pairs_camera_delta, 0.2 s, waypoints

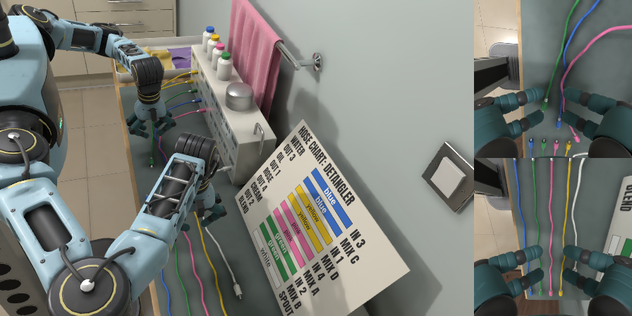R -99 148 816, -10 71 69, 94 -17 31, 24, tips 19 -20 109, 19 20 109, -19 20 109, -19 -20 109. L -256 -71 1087, -11 70 71, 91 -21 35, 23, tips 19 20 109, 19 -19 110, -19 -20 109, -19 20 109. Base. Camera 1590, 10 -71 -69

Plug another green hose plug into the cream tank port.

R: thumb thumb_x=+0 thumb_y=+0 thumb_z=+0 index index_x=+0 index_y=+1 index_z=-1 middle middle_x=+0 middle_y=+0 middle_z=+0 ring ring_x=+0 ring_y=-1 ring_z=-1 | L: position x=-1 y=+17 z=-2 rotation rx=-0.7 ry=+3.4 rz=+3.3 grip=-1 thumb thumb_x=+0 thumb_y=+0 thumb_z=+0 index index_x=+0 index_y=+0 index_z=+0 middle middle_x=+0 middle_y=+0 middle_z=+0 ring ring_x=+0 ring_y=+0 ring_z=+0 | base forward=+0 left=+0 turn_left=+0.0
